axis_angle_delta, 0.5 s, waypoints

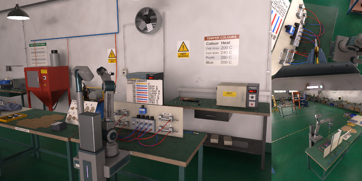R 377 163 1294, 15 -48 -87, -95 -31 0, 14. Base. Camera -1316 -1062 1625, 85 50 -16, 50 -87 -3

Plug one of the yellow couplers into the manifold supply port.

position: 0.0 0.0 0.0; gripper: 0.0
base: 0.0 0.0 0.0
